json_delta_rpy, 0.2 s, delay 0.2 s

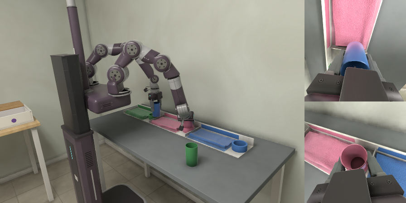R 439 -351 77, 66 40 -63, 53 -85 2, 58. L 419 -68 108, 0 0 -100, -100 1 0, 57. Base. Camera -525 -1181 593, 61 74 -28, 76 -65 -7

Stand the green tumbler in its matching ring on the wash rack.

{"right": {"position": {"x": 0.6, "y": 0.0, "z": -0.1}, "rotation": {"roll": 0.2, "pitch": -0.5, "yaw": 0.0}, "grip": 0.93}, "left": {"grip": 0.51}}
